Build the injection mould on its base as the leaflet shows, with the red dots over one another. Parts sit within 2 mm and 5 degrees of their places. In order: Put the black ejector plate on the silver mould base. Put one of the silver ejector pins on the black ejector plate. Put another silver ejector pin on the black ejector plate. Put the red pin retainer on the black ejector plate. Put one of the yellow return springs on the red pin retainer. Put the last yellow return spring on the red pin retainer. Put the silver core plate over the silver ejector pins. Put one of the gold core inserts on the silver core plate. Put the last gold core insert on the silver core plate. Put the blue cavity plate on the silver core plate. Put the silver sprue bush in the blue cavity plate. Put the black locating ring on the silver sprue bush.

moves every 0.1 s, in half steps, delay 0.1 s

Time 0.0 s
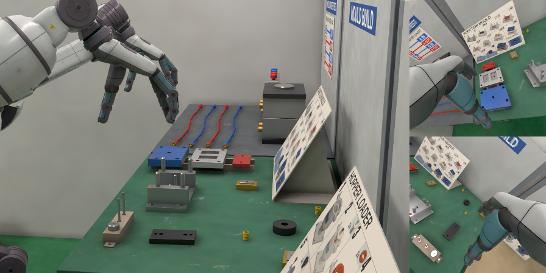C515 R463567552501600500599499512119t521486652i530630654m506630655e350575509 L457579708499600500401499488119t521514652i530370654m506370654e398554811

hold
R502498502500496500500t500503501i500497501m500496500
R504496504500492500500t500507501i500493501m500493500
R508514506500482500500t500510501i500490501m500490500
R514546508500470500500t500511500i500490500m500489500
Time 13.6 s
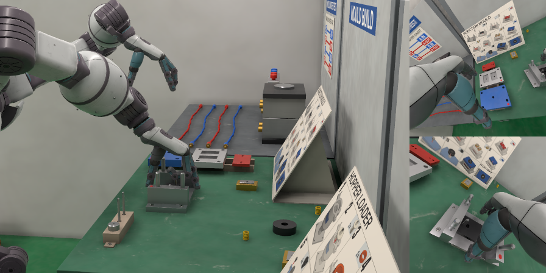C515 R478634633500600500599499486082t522489653i522628653m508555600e397528548 L457579708499600500401499488119t521514652i530370654m506370654e398554811

hold
R500492500t500509502i500490502m500500496
R500474500t500512502i500487502
R498452496500498500500t500514501i500486501
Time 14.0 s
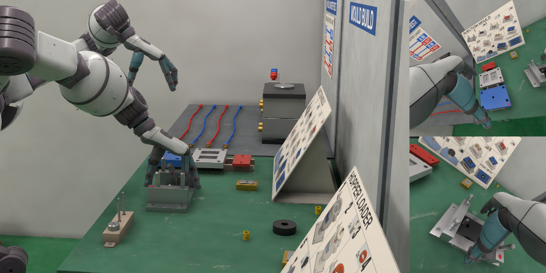C515 R478633633500600500599500486082t521488652i522627653m509554594e397528548 L457579708499600500401499488119t521514652i530370654m506370654e398554811

R490434486500494500500t500512500i500489500
R482432470500486498500t500510500i500490500
R470446450502476498500t500509500i500489498
R462468434502468498500t500509498i500489492
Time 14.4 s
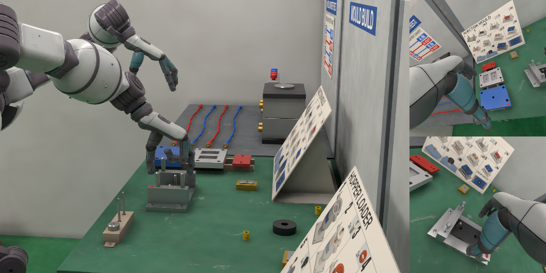C515 R476621630501600500600499491057t522505653i522610655m508554593e388526543 L457579708499600500401499488119t521514652i530370654m506370654e398554811

R456490426502464498500t501510491i502489486
R456504426502464498500t502510485i503491483
R460506434502468498500t502509482i502491488
R466506444502472498500t501507488i501491495
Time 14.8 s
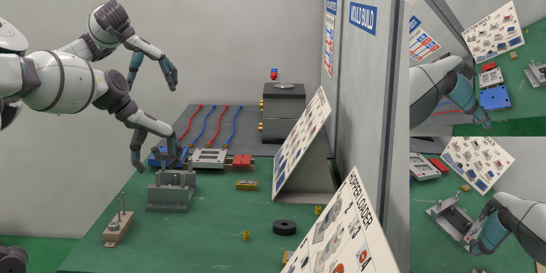C515 R467617616504600502599496516036t523518646i524594641m508554593e368544522 L457579708500600500401499488119t521514652i530370654m506370654e398554811

R468506448500474498500t500507494i501490499
R470506450500476500500t500509498i501490500
R472506454500478500500t500509499i501495500
R474506456500478500500i500496500e478672490
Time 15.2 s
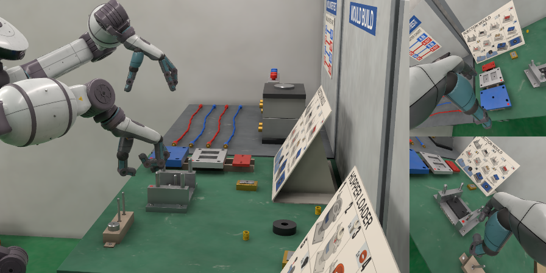C515 R460618605506600504594494535020t524527634i526583635m508554593e354576509 L457579708500600500401499488119t521514652i530370654m506370654e398554811

R474506456500478500500t500506500i500498500e478642502
R472508450498478500500t500497500i500498499e472616508
R468506444498474498500t501502498i501493497m500500497e468608514
R468510448498476498500t500499500i500499500m500501500
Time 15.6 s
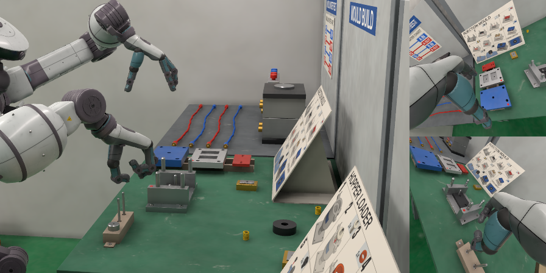C515 R455620595507600505586491550011t524535633i526579635m508554593e349609509 L457579708499600500401499488119t521514652i530370654m506370654e398554811

R480518464498486500500t500503501i500501501m500500501
R492518484498494502500t500500501i500502501
R498510496t501506498i501495498m500500498
R498502498t500502500i500501500m501500500
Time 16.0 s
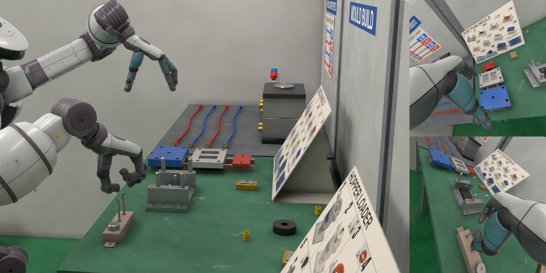C515 R450623588508599506579490560011t524535633i526578635m508554593e344625512 L457579708499600500401499488119t521514652i530370654m506370654e398553811

Rt500503499i500499499
Rt499500501i499504501m500500502
hold
Rt500499501
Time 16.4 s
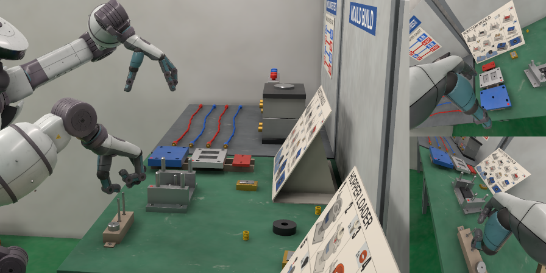C515 R450623588508600505579491560007t524538632i527577634m509554593e344625512 L457579708499600500401499488119t521514652i530370654m506370654e398553811

R500506500
R500520502
R502530502
R500532500
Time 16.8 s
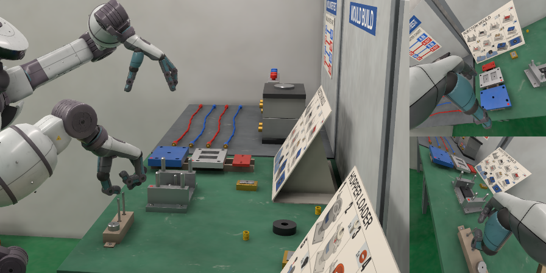C515 R450625588507600505579491560008t524538633i526579635m508554593e343626512 L457579708499600500401499488119t521514652i530370654m506370654e398553811

R500526500
hold
R500502500
hold
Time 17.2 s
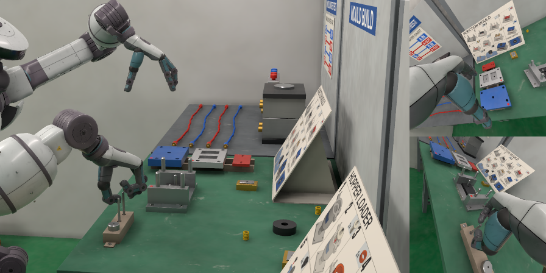C515 R450630588507600505579491560008t524538633i526579635m508554593e342629513 L457579708499600500401499488119t521514652i530370654m506370654e398553811

hold
Rt500504500i500498501
Rt500506500i501496501
Ri501495500
Ri501495500
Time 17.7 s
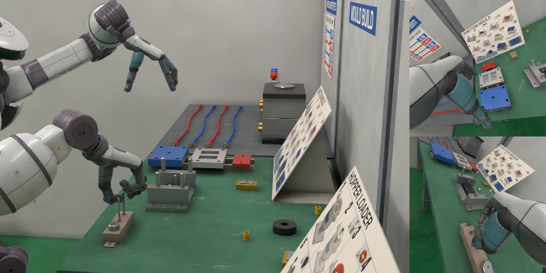C515 R450630588507600505579491560003t524542633i527576636m508554593e342629513 L457579708499600500401499488119t521514652i530370654m506370654e398553811

Rt500502500i500495500
Rt500502500i500495500
Rt500503500i500495500
Rt500504500i501495500
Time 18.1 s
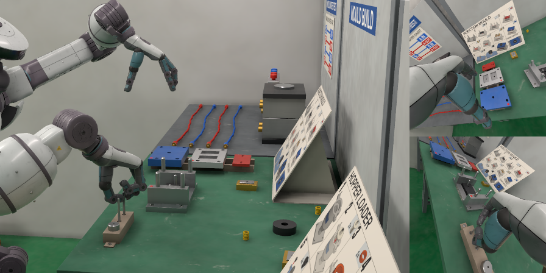C515 R450630588507600505579491560000t524545634i527570636m508554593e342629513 L457579708499600500401499488119t521514652i530370654m506370654e398553811

Rt500499500i500498500
Rt500501498i500498498m500500499
Rt501503497i501497497m500499496
hold
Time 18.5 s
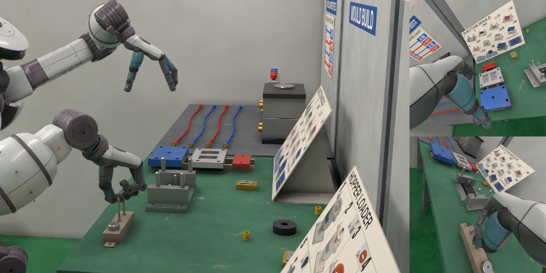C515 R450630588507600505579491560000t524545633i527568635m508554593e342629513 L457579708499600500401499488119t521514652i530370654m506370654e398553811

R500494500t501504499i501497499m500500496
R500482500t500504499i500497499m500500496
R500466500m500500496
R500448502m500500496
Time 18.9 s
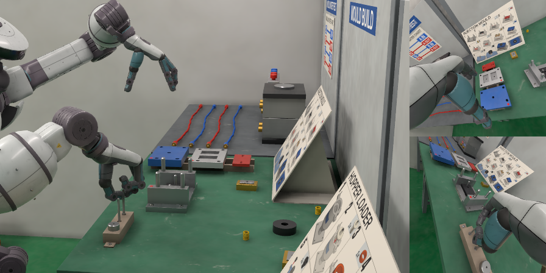C515 R450628588507600505579491560000t524546633i528568635m509554587e342628513 L457579708499600500401499488119t521514652i530370654m506370654e398553811

R504432506500502500500
R510420516500504500500m500500496
R520424532500510500500
R530440552500518500500m500500496
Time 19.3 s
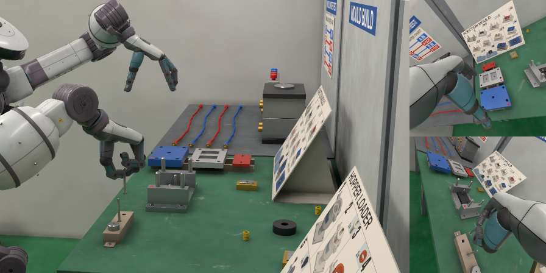C515 R451613590508600505581491558000t524546633i527568635m509554583e347616510 L457579708499600500401499488119t521514652i530370654m506370654e398553811

R538462566500524500500
R542480572500526500500m500501498e532328504
R542494574502526498500e538342520
R546500580502528498500m500502499e552342536
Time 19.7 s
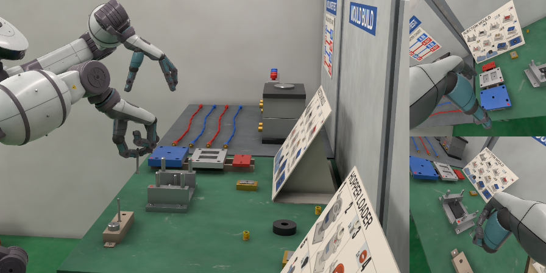C515 R459605603507600503589493544000t524546633i527568635m509554580e353582508 L457579708499600500401499488119t521514652i530370654m506370654e398553811

R548498582502528498500
R548500586502528498500
R550500588502530496500
R550506588502530496500
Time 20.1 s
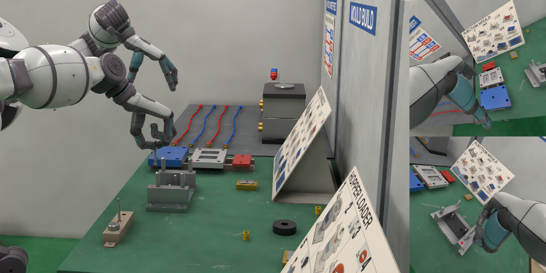C515 R469605621507600502597492524000t524546633i527568635m509556579e366548520 L457579708499600500401499488119t521514652i530370654m506370654e398554811

R546514582502526498500
R538532566502522498500
R526550544500516498500
R512564524500508498500e550506528
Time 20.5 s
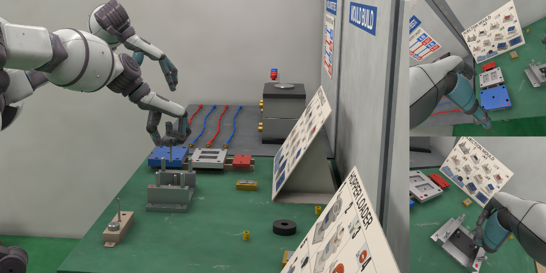C515 R478609636508600501599492506000t524546633i527568635m509556579e384527539 L457579708499600500401499488119t521514652i530370654m506370654e398554811

R504566510
R500560502502502498500
R500548500
R500534500
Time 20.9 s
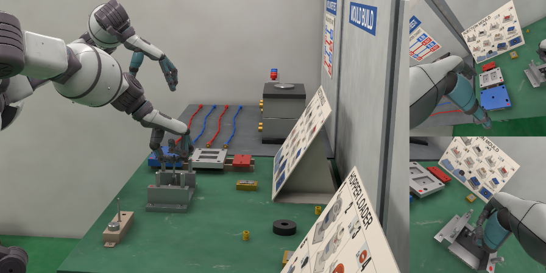C515 R479622638509600501600491503000t524546633i527568635m509556579e392529543 L457579708499600500401499488119t521514652i530370654m506370654e398554811

R500516500
hold
hold
R500506502
R502514504
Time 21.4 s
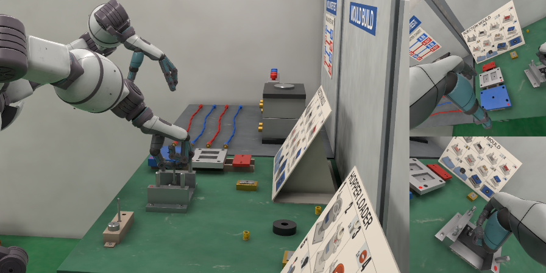C515 R479625638509600501600491503000t524546633i527568635m509556579e394531543 L457579708499600500401499488119t521514652i530370654m506370654e398554811

R502514502
R502508500
R500504500
R500504500
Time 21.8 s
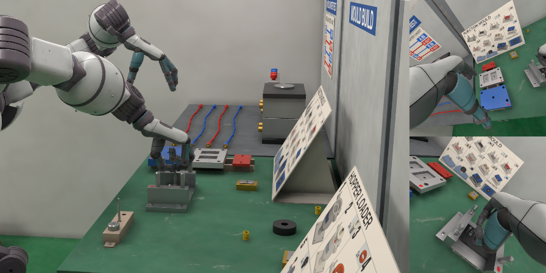C515 R479628639509600501600491503000t524546633i527568635m509556579e395532544 L457579708499600500401499488119t521514652i530370654m506370654e398554811

R500506500
R500508500
R500506500
hold
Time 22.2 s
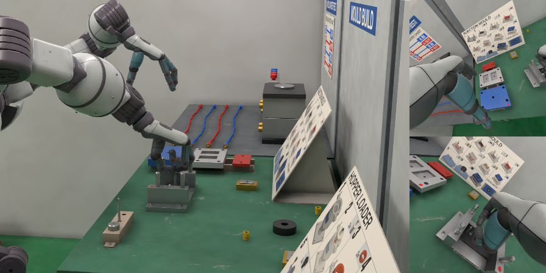C515 R479629639509600501600491503000t524546633i527568635m509556579e396532544 L457579708499600500401499488119t521514652i530370654m506370654e398554811

hold
Rt501502499i500498499
Rt500499500i500499500
Ri500501500
Rt500499500
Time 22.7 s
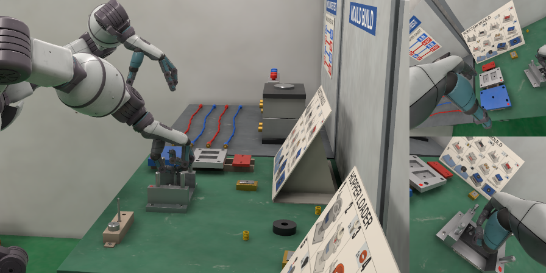C515 R479629639509600501599491503000t524545633i527568635m509556579e396533544 L457579708499600500401499488119t521514652i530370654m506370654e398554811

Rt500499500i500502500
hold
Rt500495500i499506500m500500501
Rt500492500i499509500m500499506
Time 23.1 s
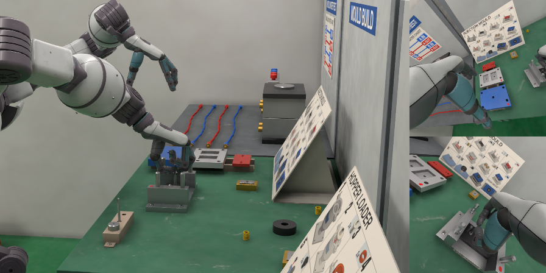C515 R479629639509600501600491503000t524544633i527570635m509556579e396533544 L457579708499600500401499488119t521514652i530370654m506370654e398554811

Rt500494500m500500507
Rm500500507
Rm500500507
Rm500499506
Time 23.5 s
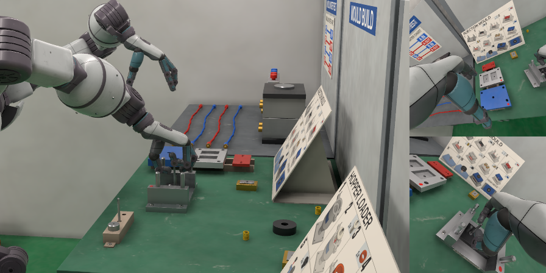C515 R479629639509600501600491503009t524537633i526579635m509556586e396533544 L457579708499600500401499488119t521514652i530370654m506370654e398554811

R500490500m500499505
R500472500
R498454498
R496446494500498498500
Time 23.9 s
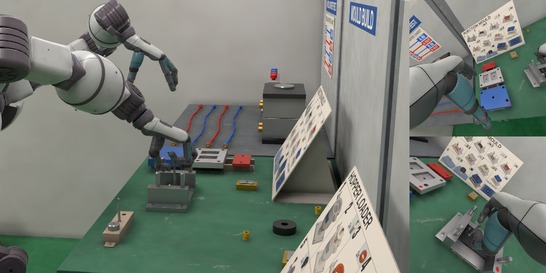C515 R479625639509600501600491503009t524537633i526579635m509554592e395532544 L457579708499600500401499488119t521514652i530370654m506370654e398554811

R488454478498494498500
R480470458498488498500
R470486436496482498500
R460494418496478498500
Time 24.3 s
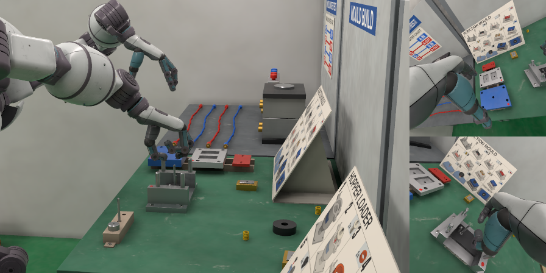C515 R476617633511599500599489510009t524537633i526579635m509554592e386531538 L457579708499600500401499488119t521514652i530370654m506370654e398554811

R456498412494476496500
R456500414494476496500
R460502422494478498500
R466502432494482500500
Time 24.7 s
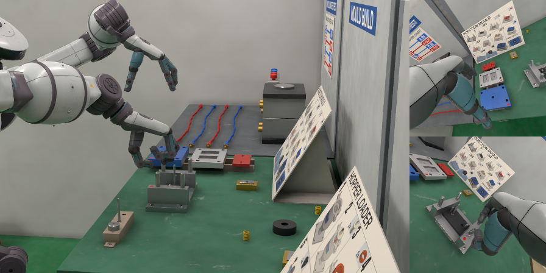C515 R467617614514599498595487527009t524537633i526579635m509554592e367550519 L457579708500600500401500488119t521514652i530370654m506370654e398554811

R472502440494486500500
R474502446494486500500
R472502446494486500500
R472500444494484500500e468660492
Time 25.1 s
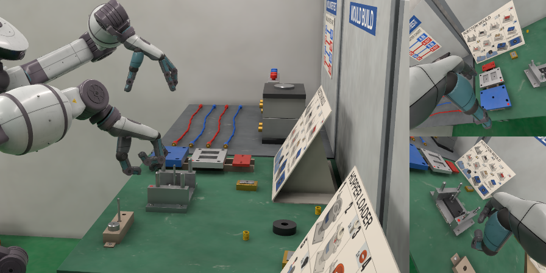C515 R461617602516599497591486539009t524537633i526579635m509554592e354580509 L457579708500600500401499488119t521514652i530370654m506370654e398554811

R472502444494484500500e464624500
R468502434492484500500e460606508
R460500422492482500500e454614514
R460502420492480500500
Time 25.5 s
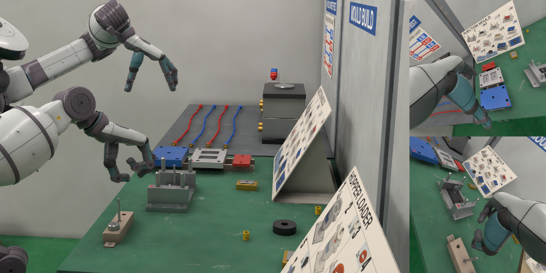C515 R455617590519598495585486550009t524537633i526579635m509554592e347611509 L457579708499600500401499488119t521514652i530370654m506370654e398554811

R468512434494484500500
R480518456494490500500
R488528476496496502500
R496524490
